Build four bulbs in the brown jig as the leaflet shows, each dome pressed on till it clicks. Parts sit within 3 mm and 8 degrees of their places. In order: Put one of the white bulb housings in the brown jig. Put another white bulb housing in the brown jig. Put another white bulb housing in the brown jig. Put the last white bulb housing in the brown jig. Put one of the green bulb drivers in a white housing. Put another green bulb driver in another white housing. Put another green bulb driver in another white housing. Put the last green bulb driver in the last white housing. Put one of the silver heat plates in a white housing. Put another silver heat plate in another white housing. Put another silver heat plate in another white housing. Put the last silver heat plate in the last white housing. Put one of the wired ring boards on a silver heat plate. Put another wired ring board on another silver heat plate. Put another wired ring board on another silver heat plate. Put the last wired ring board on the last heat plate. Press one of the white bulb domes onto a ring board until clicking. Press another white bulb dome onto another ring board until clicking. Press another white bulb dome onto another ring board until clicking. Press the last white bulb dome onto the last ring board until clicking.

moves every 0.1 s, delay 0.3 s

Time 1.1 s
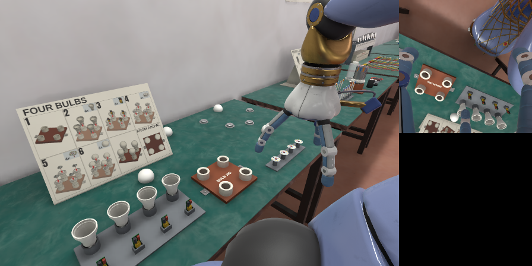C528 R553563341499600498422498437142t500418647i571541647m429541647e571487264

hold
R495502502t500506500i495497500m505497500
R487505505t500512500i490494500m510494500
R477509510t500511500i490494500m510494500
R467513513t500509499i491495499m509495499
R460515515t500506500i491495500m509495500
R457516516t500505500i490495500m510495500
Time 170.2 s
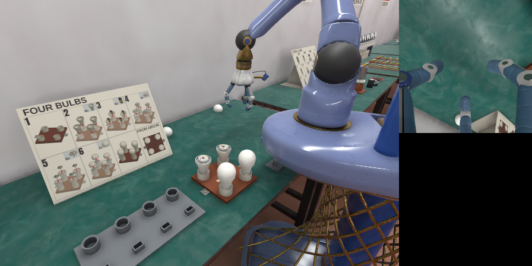C528 R545583469500600498444499417073t500455646i539522646m462522646e607468463

hold
R493502506
R483505512
R473509519500499500500
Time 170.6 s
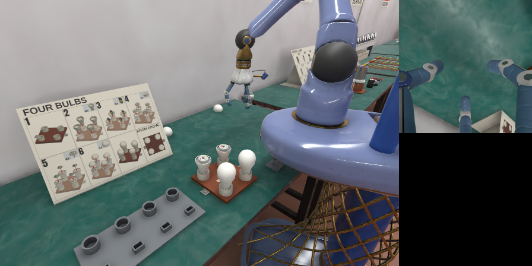C528 R545583470500600498444499417073t500455646i539522646m462522646e607468464

R466511524500498500500
R461512528
R459513529501499500500
R459514530501498501500
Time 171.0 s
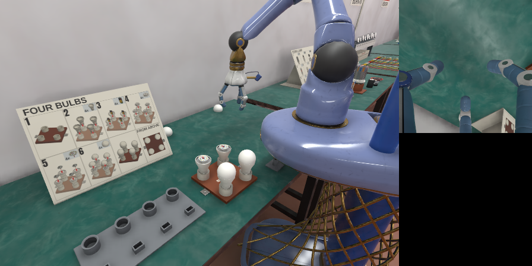C528 R535586471501600498445499417073t500455646i539522646m462522646e596474471

R459514530501498501500
R459513530501498500500
R458512530501498500500
R459513530e463526519
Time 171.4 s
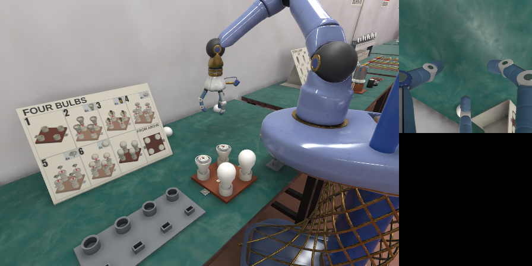C528 R513592473501600497447498415073t500455646i539522646m462522646e577486477

R459513531502498501500
R459513531
R459513530501498501500
R460513528
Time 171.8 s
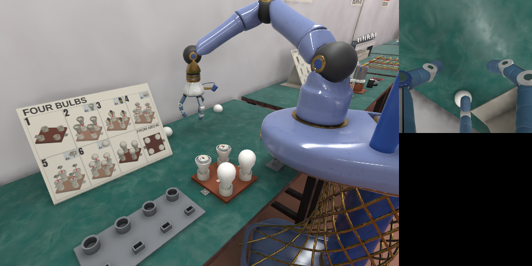C528 R487599475501600497450498414073t500455646i539522646m462522646e559499477

R464513525502499500500
R475514518
R486514510
R495509505
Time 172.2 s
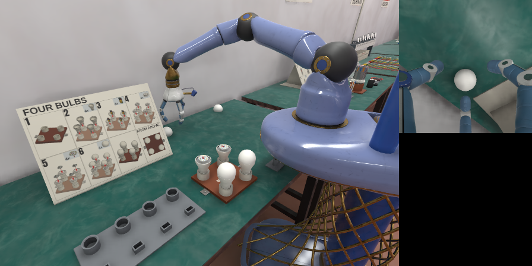C528 R468604476502600497452498413073t500455646i539522646m462522646e541514470

hold
hold
hold
hold
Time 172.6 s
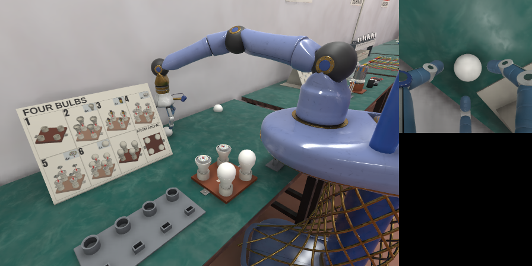C528 R462609476501600498452499412073t500455646i539522646m462522646e537519467

hold
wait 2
R500505499
R499512498
R498516497
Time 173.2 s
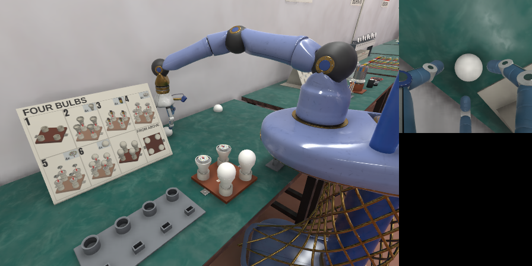C528 R462609477500600499452499412073t500455646i539522646m462522646e537519467

R498518498
R499517498
R500513499
R501506500
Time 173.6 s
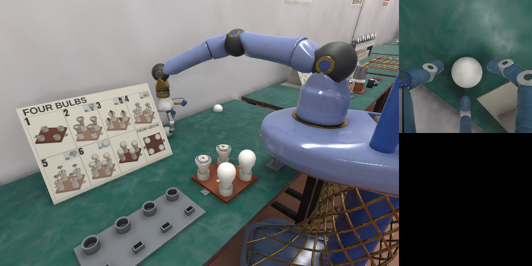C528 R462615475501600498452499412073t500455646i539522646m462522646e536523467

R500502500
R500500500
hold
Rt500503500i498499500m502499500
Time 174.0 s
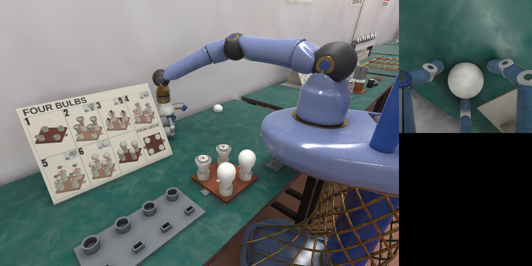C528 R462619475501600498452499412073t500455646i539522646m462522646e536525467

Rt500508500i493496500m507496500
Rt500512500i490495500m510494500
Rt500512500i490495500m510494500
Rt500510500i490495500m509495500
Rt500502499i496498499m504498499
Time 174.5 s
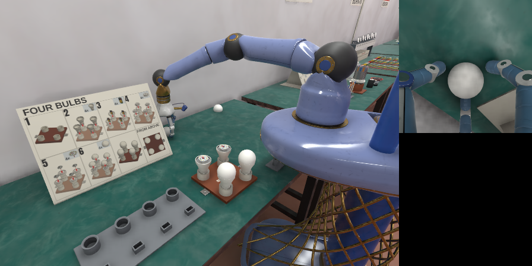C528 R462619475500600499452499412061t500463646i534519646m467519646e536525467

Rt500506498i491495497m509495497
Rt500511496i485491494m515491494
R501499499t500512496m515491494
R503494493
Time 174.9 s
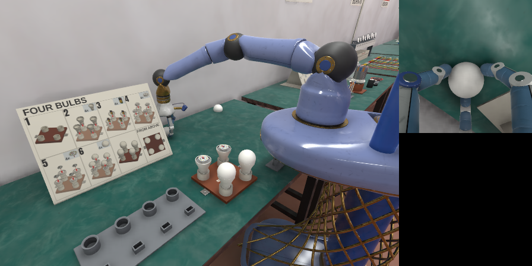C528 R462619475500600498452499412050t500468646i529516646m471516646e536525467

R506488485
R511484471e522468500
R515483459e526462498
R516483452e524462495
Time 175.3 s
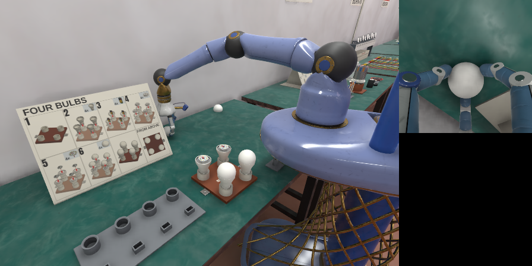C528 R465616473500600499452499412048t500469646i528516646m472516646e538521469

R513483448e519463492
R510483447e513464489
R507483447
R503483447498499500500
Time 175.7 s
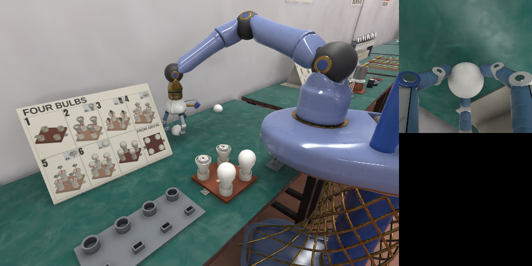C528 R480609459499600499452499412048t500469646i528516646m472516646e548503472

R499484447
R495484447
R492484448
R488483448
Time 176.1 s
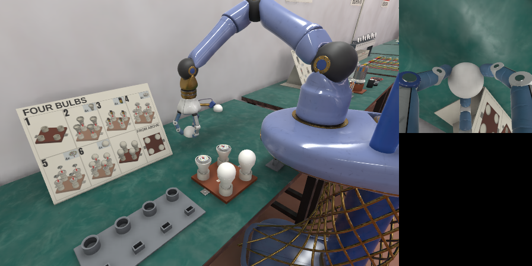C528 R494602440499600499452498412048t500469646i528516646m472516646e553490468

R486483449e480481484
R482483451
R479484452
R478488456
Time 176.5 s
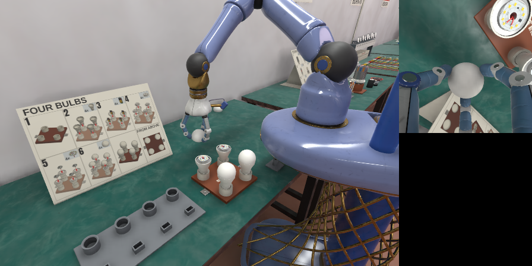C528 R502595418500600499452499412048t500469646i528516646m472516646e551480459

R480494462
R486504475
R493512488e486511503
R498509496e494510505
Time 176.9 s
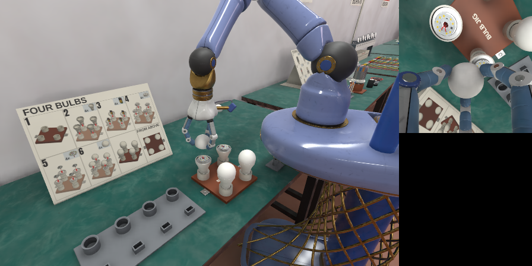C528 R504590395500600499452499412048t500469646i528516646m472516646e544477448

hold
hold
R500500500
R500501500
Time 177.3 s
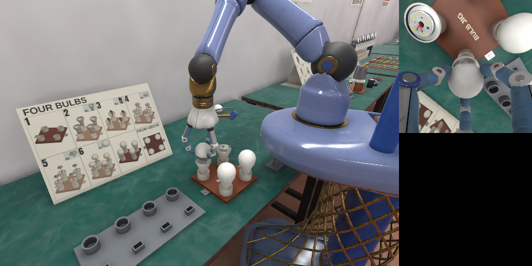C528 R504593393500600498452499412048t500469646i528516646m472516646e540480447

R500505501e499506504
R500509501e498511507
R500510501e497512508
R500510500e498512508
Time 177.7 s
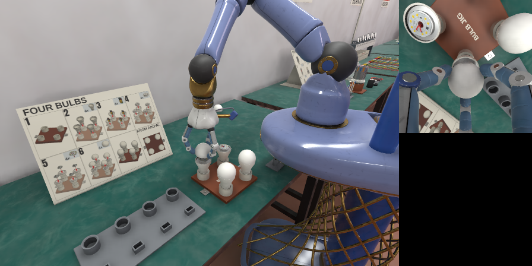C528 R504594393500600498452498412048t500469646i528516646m472516646e540481448

R500508500e499511507
R500506500e500510506
R500505500e500510506
R500504500e501509506
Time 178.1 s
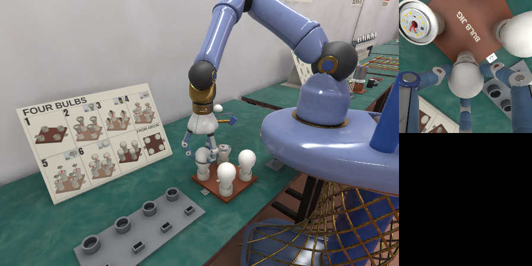C528 R504598393500600498452498412048t500469646i528516646m472516646e537486450

Ri485493494m513491495e500506504
R500503500
hold
hold
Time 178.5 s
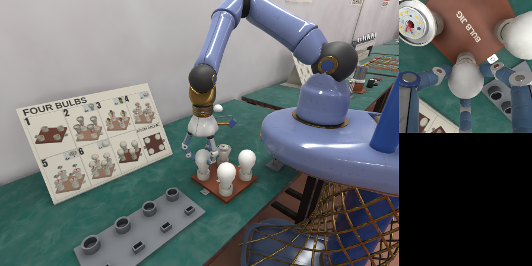C528 R504600393500600498452498412047t500469646i528516646m472516646e537489452

R500502500t500508498i489495497m510493497
R500501500t500503499i496498499m504498499
R500500500t500499500i501500500m500501500
R500500500t500499500i501500500m499501500
R500498500t500498500i501501500m499501500
R500495500t500498500i502501500m498501500
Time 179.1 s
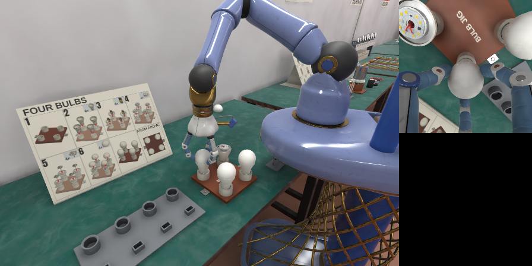C528 R504600394500600498452498412050t500468646i529517645m471516646e537489453

R500487500t500494500i505503500m495503500
R501479500t500490500i509505500m492505500
R503473503i507504501
R507471509t500494501i505503501m495503501
R517481521500499500500
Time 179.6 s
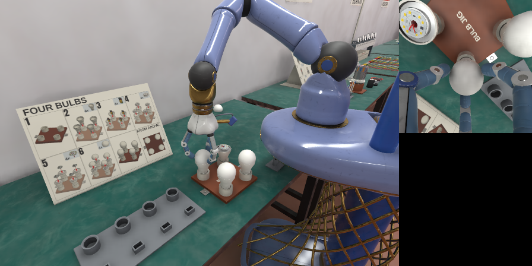C528 R504595394500600498452498412058t500463646i532518645m467518646e539486453

R527494532
R532503538500498499500
R534506540500498499500
R534506540500499500500
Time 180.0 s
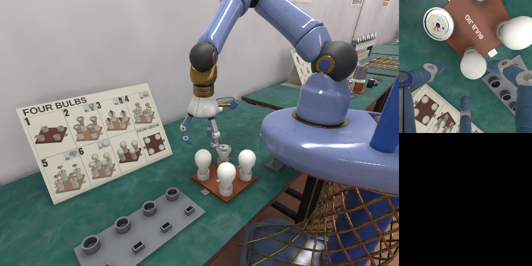C528 R505586402500600498453498412073t500455647i538522646m461522647e551481460

R534507540500499500500
R534508541501498499500
R534507541501498499500
R534507540
